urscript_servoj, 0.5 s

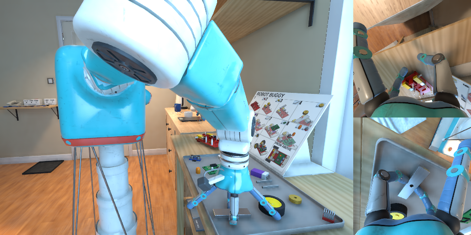R joints 25 95 -52 128 75 -62 -17, 286 -431 813, 0 0 -100, 46 89 0, 20, tips 0 -18 111, 96 0 109, 0 16 111, -96 0 109. L joints 76 49 -69 80 -93 88 62, 540 241 909, 0 0 -100, 96 28 0, 33, tips 0 23 123, 95 0 109, 0 -23 123, -100 0 105. Torso joints 429. Base. Camera 63 -761 1111, 27 95 -17, 96 -27 -1
servoj([0.4297, 1.6619, -0.9136, 2.2344, 1.3159, -1.0898, -0.3025]) # right
rq_move(215) # right
set_thumb([0.000, -0.018, 0.111]) # right
set_index([0.096, 0.000, 0.109]) # right
set_middle([0.000, 0.016, 0.111]) # right
set_ring([-0.096, 0.000, 0.109]) # right
servoj([1.3285, 0.8465, -1.2098, 1.3967, -1.6288, 1.5275, 1.0862]) # left
rq_move(189) # left
set_thumb([0.000, 0.023, 0.123]) # left
set_index([0.095, 0.000, 0.109]) # left
set_middle([0.000, -0.023, 0.123]) # left
set_ring([-0.100, 0.000, 0.105]) # left
set_torso([0.429])
set_base([0.000, 0.000, 0.0000])

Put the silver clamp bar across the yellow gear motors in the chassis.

servoj([0.4442, 1.6889, -0.8978, 2.2492, 1.3532, -1.1007, -0.3104]) # right
rq_move(248) # right
set_thumb([0.000, -0.010, 0.106]) # right
set_index([0.085, 0.000, 0.117]) # right
set_middle([0.000, 0.005, 0.104]) # right
set_ring([-0.087, 0.000, 0.116]) # right
set_index([0.098, 0.000, 0.106]) # left
set_ring([-0.100, 0.000, 0.104]) # left
set_base([0.000, 0.000, 0.0004])
